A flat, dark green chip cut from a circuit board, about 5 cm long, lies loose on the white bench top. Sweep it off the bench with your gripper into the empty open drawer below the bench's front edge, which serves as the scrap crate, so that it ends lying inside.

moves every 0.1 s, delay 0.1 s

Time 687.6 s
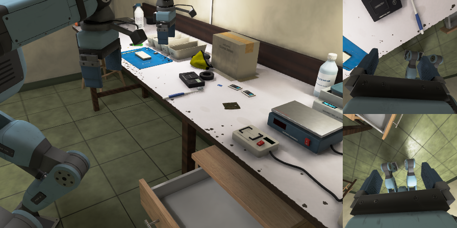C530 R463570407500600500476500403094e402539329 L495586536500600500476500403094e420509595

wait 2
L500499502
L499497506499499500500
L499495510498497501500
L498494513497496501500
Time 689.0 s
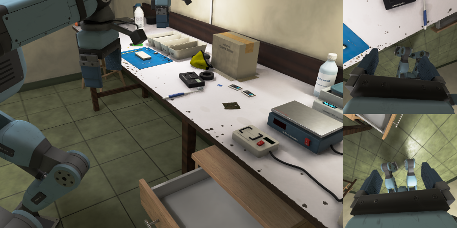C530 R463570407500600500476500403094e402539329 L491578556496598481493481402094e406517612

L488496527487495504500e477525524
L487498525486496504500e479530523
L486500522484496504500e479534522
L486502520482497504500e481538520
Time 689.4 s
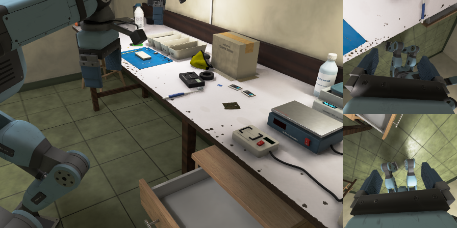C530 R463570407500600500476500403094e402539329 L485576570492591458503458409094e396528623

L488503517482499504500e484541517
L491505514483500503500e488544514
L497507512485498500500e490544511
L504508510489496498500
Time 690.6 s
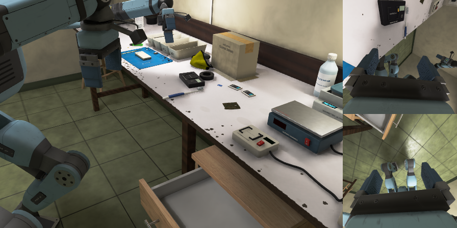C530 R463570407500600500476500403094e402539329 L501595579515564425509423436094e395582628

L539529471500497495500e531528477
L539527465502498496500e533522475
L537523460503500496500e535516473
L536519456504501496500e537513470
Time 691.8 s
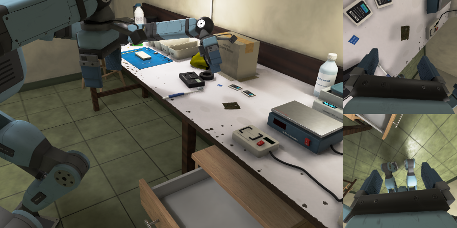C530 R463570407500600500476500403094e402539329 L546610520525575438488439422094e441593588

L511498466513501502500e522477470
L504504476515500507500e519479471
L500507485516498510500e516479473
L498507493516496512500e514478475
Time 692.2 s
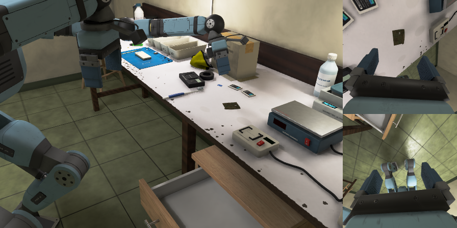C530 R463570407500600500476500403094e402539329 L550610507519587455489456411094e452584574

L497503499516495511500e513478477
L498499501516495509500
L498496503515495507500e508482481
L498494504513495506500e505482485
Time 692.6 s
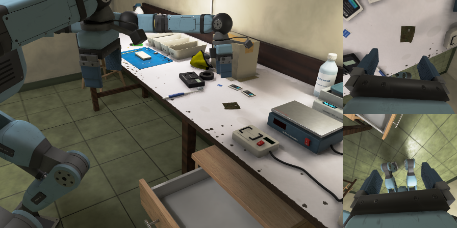C530 R463570407500600500476500403094e402539329 L549611506507597479502478402094e457575563

L499493505511495505500e505484486
L500493504509496504500e505487486
L500493504508497502500e503489491
L499494502506497501500
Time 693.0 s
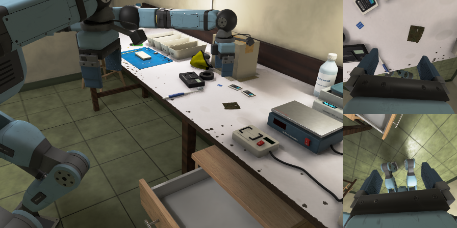C530 R463570407500600500476500403094e402540329 L549608508501600495510495401094e459568557

L499496502504498501500
L500498501502499501500
hold
L500500500
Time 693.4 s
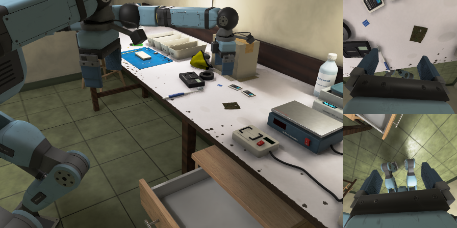C530 R463570407500600500476500403094e402540329 L548606509500600500512500401094e460565555

hold
hold
L501505500500500500460
L503510499500500500460
L504517498500500500460
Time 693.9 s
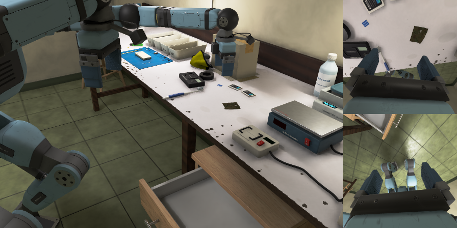C530 R463570407500600500476500403094e402540329 L549607509500600500512500401082e460566555

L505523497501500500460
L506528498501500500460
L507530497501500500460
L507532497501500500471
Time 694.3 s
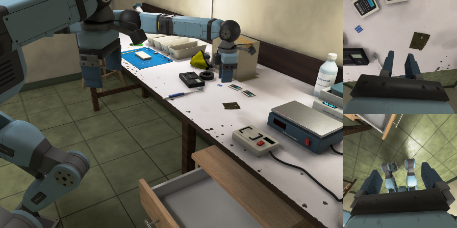C530 R463570407500600500476500403094e402540329 L551618508500600501512501401018e460570550

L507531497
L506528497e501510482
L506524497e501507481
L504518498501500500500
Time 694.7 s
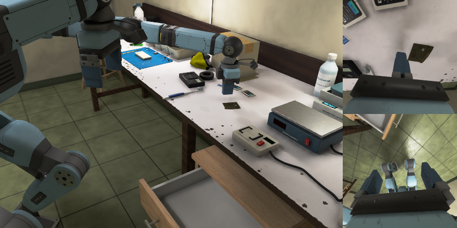C530 R463570407500600500476500403094e402539329 L554631506499600502512502401000e461576542

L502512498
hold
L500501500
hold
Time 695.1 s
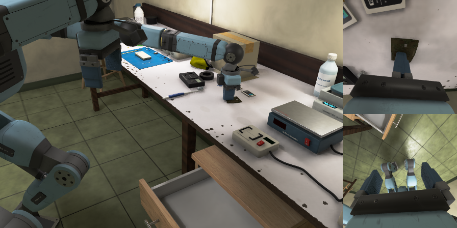C530 R463570407500600500476500403094e402539329 L555636506499600503512503401000e461578537

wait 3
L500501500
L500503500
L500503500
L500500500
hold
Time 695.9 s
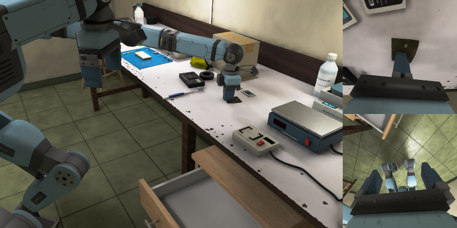C530 R463570407500600500476500403094e402539329 L555636506500600503512503401000e461578537

hold
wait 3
L500497500
L500494501
L501493505500499500500
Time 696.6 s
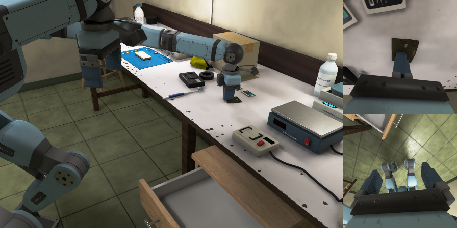C530 R463570407500600500476500403094e402539329 L555635506499600503512503401000e461578537

L501494509500498500500
L502496515500496500500
L502498519500495500500
L502501519500495500500
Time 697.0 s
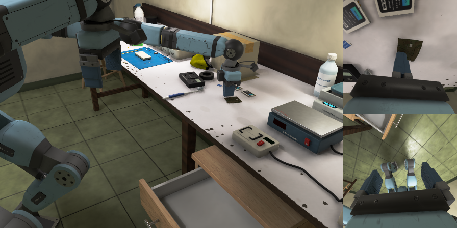C530 R463570407500600500476500403094e402539329 L556633510499600503516503401000e461577540

L502504516500496500500
L501505511500497500500
L500506506500498500500
L500504503
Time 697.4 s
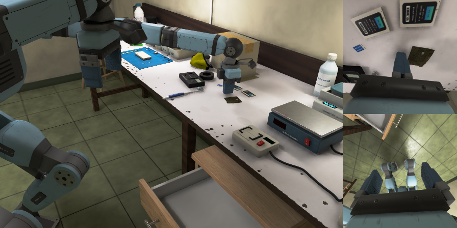C530 R463570407500600500476500403094e402539329 L556634517499600502522503402000e461578543

hold
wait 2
L500501500
L500502499
L500502499
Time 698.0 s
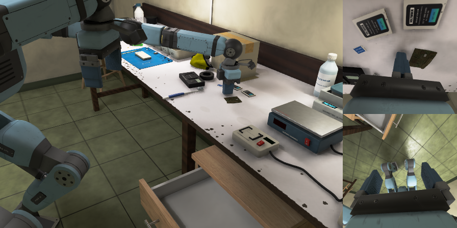C530 R463570407500600500476500403094e402539329 L556635518499600502523503403000e461578543

L500502500
hold
L500501500
L500502500
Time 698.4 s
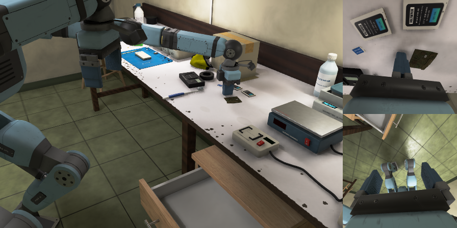C530 R463570407500600500476500403094e402539329 L556636517499600502523503403000e461579543

hold
L500501500
L500500500
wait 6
L501501498
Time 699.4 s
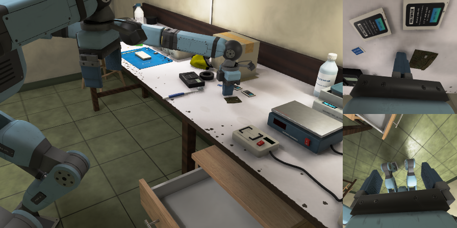C530 R463570407500600500476500403094e402539329 L556636517499600502523503403000e461579543

L501502496
L501502495
L502502493500501500500
L502502491500503500500
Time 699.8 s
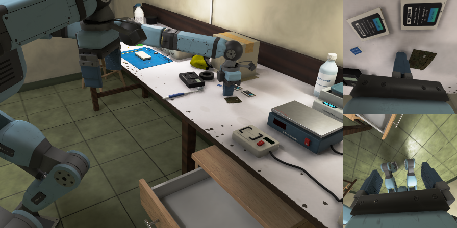C530 R463570407500600500476500403094e402539329 L557636516499600503523503403000e461579541

L502502490500505500500
L502502489500507500500
L502502489500509500500
L501502488500511500500
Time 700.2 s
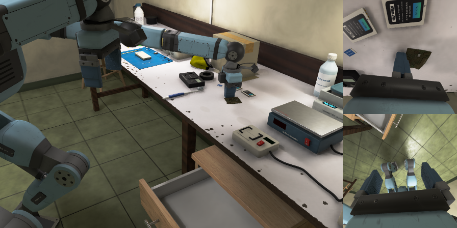C530 R463570407500600500476500403094e402539329 L557636512499600503514503401000e461579535

L501502486499512500500
L500502486499512500500
L499502485500512500500
L499502486500513500500
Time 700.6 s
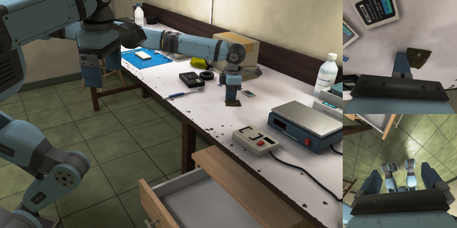C530 R463570407500600500476500403094e402539329 L558636507500600502496502400000e461579530

L498502485500513500500
L498502485500512500500
L497502485500512500500
L496502486500512500500
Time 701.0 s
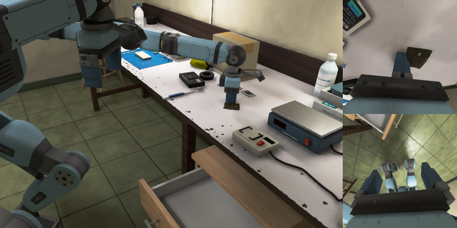C530 R463570407500600500476500403094e402539329 L557636502501600502478503402000e461579527

L496502488500512500500
L495501487499512500500
L494501486499511500500
L494501488500509500500
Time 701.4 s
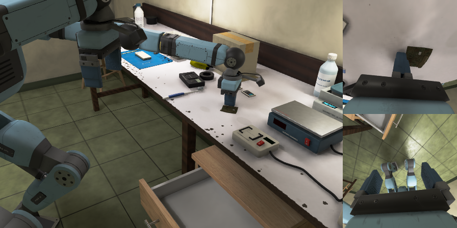C530 R463570407500600500476500403094e402539329 L555636496501600503460503408000e461579529

L494501488500506500500
L494501488
L493501487
L493502487
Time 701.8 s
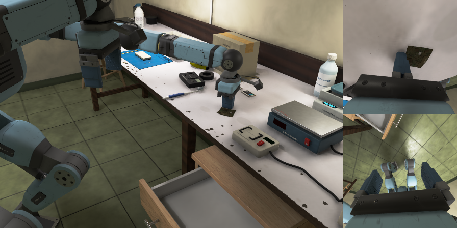C530 R463570407500600500476500403094e402539329 L552636490502600503451503413000e461580530

L493502487
L493502486
L493502486
L493502486
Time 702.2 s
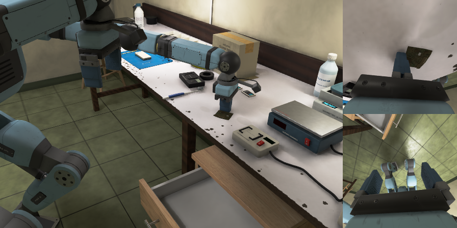C530 R463570407500600500476500403094e402539329 L549636484502600503452503413000e461581531

L493502488
L494501489
L495502490
L496502491
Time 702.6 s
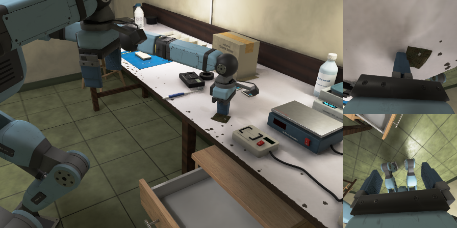C530 R463570407500600500476500403094e402539329 L546636479502600503452503413000e461582531

L497502494
L498501497
hold
hold
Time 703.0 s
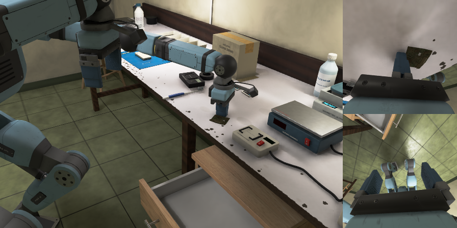C530 R463570407500600500476500403094e402539329 L545636477502600503451503413000e461582530

hold
L499502498
L497501495
L495501490
L494502487
L491502483
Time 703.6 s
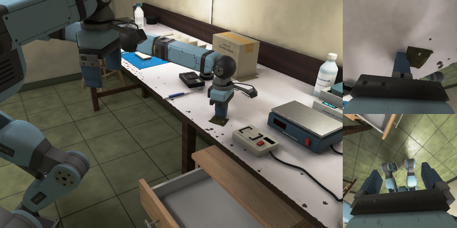C530 R463570407500600500476500403094e402539329 L544636475501600502452503413000e461582530

L488502479
L486501475
L485501471
L483502468
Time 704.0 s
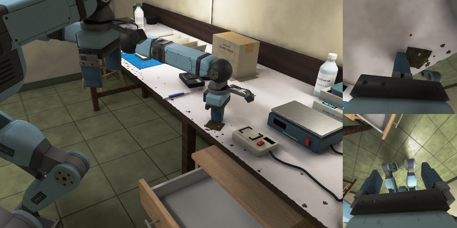C530 R463570407500600500476500403094e402539329 L539636466502600503452503413000e460583527

L482502468
L485502472
L490501480
L493501487
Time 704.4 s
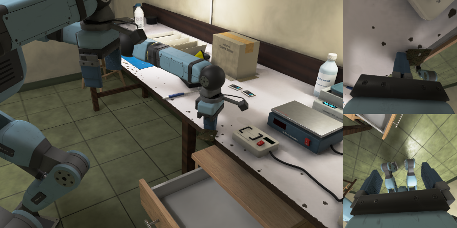C530 R463570407500600500476500403094e402539329 L532636454502600503451503413000e460584522

L496501492
L498501496
hold
hold
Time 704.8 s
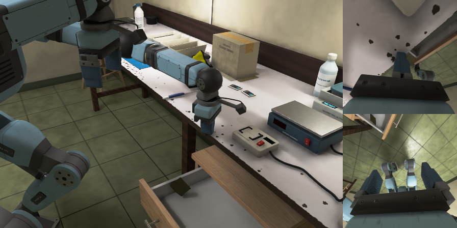C530 R463570407500600500476500403094e402539329 L529636449502600503452503412000e459585520

hold
hold
hold
L499496501
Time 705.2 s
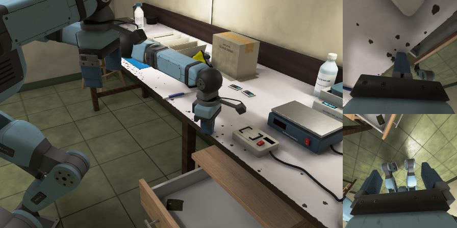C530 R463570407500600500476500403094e402539329 L529636449502600502452503412000e459585520

L497490503500500501540
L494481506499500501540
L491473507499500500540
L489468508500500500540
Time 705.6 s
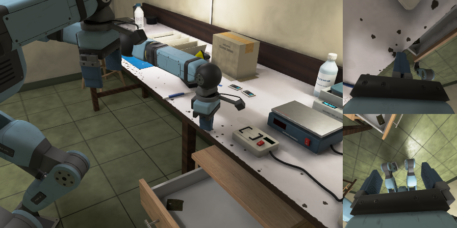C530 R463570407500600500476500403094e402539329 L528632450501600502452502413000e460583523

L488466509500500501540
L488465510499500501540e502486521
L488464509499500501534e501484520
L488467508e501486515
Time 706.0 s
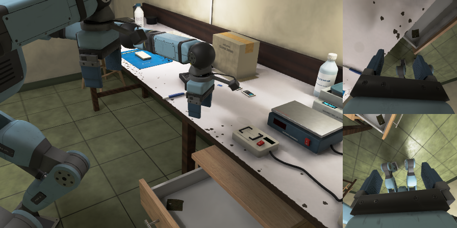C530 R463570407500600500476500403094e402539329 L523619453501600501452501413070e461578533

L490471506e500488512
L493479505
L496487504
L498494501
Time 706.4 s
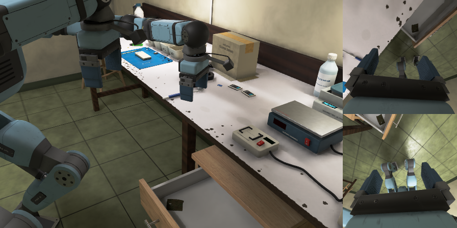C530 R463570407500600500476500403094e402539329 L518604457500600501452501412094e462573538

hold
L500500500499500500500
hold
hold
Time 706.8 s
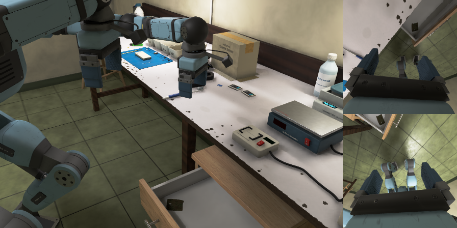C530 R463570407500600500476500403094e402539329 L518603457500600500452500413094e462572539

hold
hold
hold
hold
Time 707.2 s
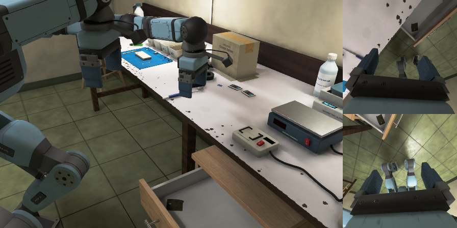C530 R463570407500600500476500403094e402539329 L518603457500600500452500413094e462572539

hold
hold
hold
hold
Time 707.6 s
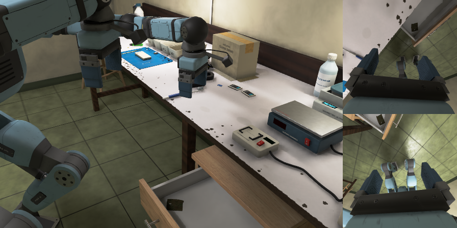C530 R463570407500600500476500403094e402539329 L518603457500600500452500413094e462572539

done
